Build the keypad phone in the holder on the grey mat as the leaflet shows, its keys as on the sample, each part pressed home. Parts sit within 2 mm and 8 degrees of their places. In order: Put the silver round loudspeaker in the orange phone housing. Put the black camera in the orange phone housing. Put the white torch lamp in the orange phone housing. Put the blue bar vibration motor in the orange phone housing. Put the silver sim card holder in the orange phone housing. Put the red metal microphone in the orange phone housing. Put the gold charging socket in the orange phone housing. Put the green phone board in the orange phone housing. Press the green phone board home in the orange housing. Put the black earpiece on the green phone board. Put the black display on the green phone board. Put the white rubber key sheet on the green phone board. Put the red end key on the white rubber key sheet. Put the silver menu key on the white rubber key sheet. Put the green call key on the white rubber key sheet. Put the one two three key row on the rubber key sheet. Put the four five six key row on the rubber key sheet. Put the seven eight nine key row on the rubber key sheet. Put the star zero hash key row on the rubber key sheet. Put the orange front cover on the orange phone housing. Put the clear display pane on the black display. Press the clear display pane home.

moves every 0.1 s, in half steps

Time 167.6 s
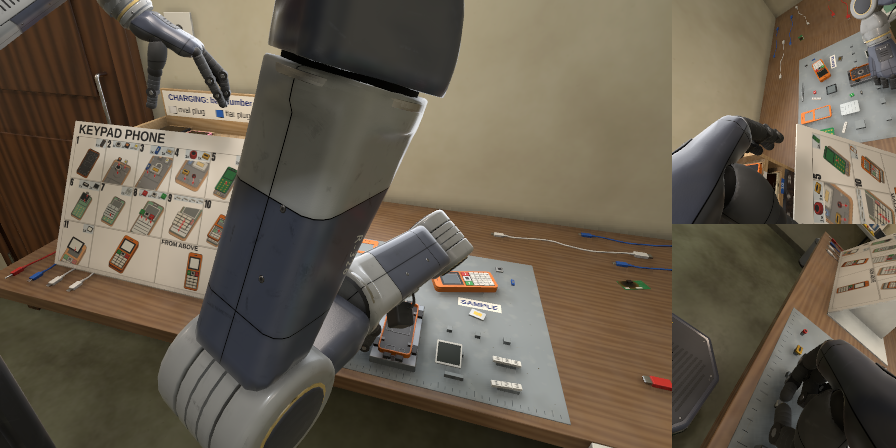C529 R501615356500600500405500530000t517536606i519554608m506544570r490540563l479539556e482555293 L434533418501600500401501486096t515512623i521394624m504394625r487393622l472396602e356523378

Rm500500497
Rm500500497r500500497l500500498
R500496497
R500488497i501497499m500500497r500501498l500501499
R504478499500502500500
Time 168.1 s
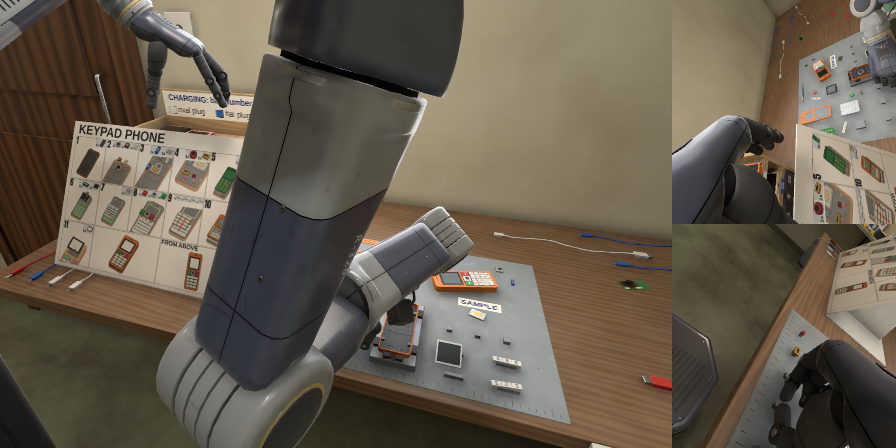C529 R501613356500600500405500530000t518536606i519554608m506544566r490540559l479540553e482555292 L434533418501600500401501486096t515512623i521394624m504394625r487393622l472396602e356523378

R510466505
R527458516500502500500m500501499r500501498l500501499
R549460531500504500500
R565470544
R572482548500504500500
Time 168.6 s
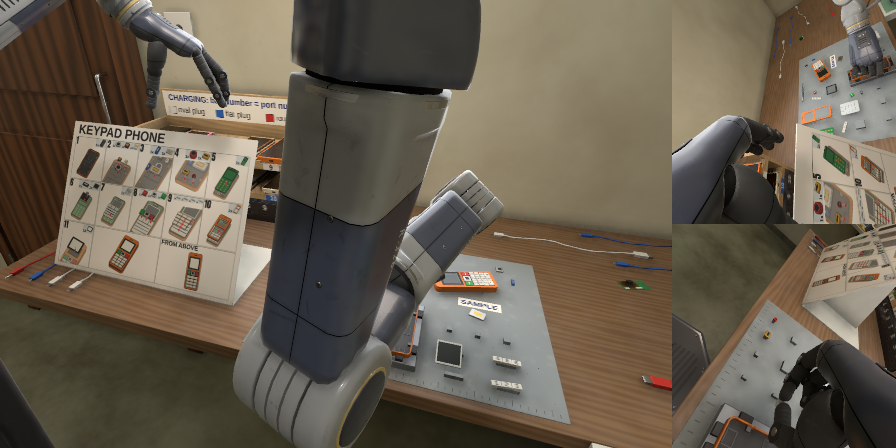C529 R513604364500600500406501533000t518537606i519554608m506545565r490541558l479541552e494558297 L434533418501600500401501486096t515512623i521394624m504394625r487393622l472396602e356523378

R573494550500504500500
R573504550501504501500
R563514541501504501500
R545522527501504499500
R525524516
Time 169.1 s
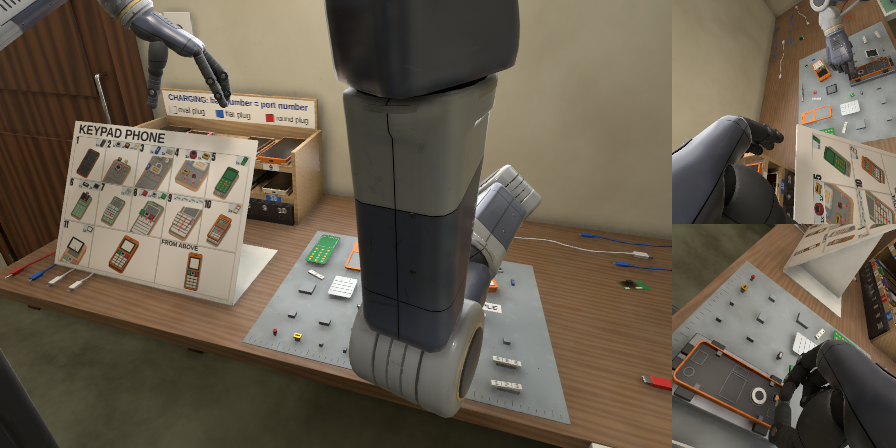C529 R529607376500600499407500536000t518537606i519554608m506545565r490541558l479541552e514559305 L434533418501600500401501486096t515512623i521394624m504394625r487393622l472396602e356523378

R507518505
R500512497
hold
hold
hold
R500506500500504500500
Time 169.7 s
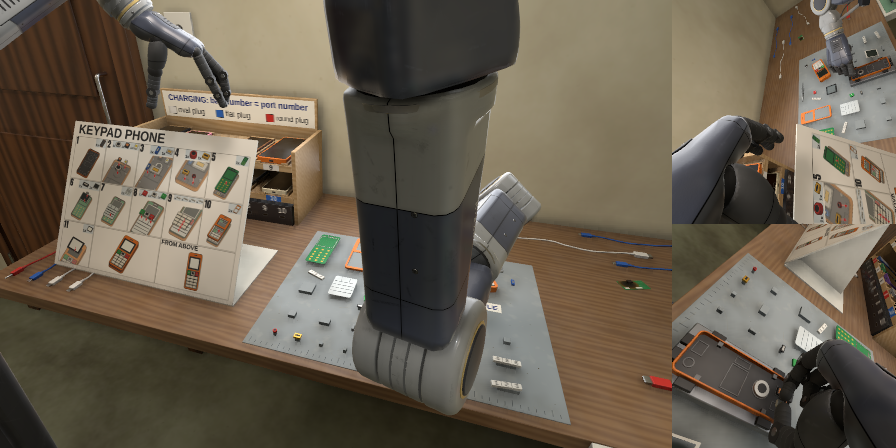C529 R529610376500600500407500536000t518537606i519554608m506545565r490541558l479541552e515558306 L434533418501600500401501486096t515512623i521394624m504394625r487393622l472396602e356523378

R500512500
hold
R501502499501502501500
hold
R500500497500500500500i500496498r499501500
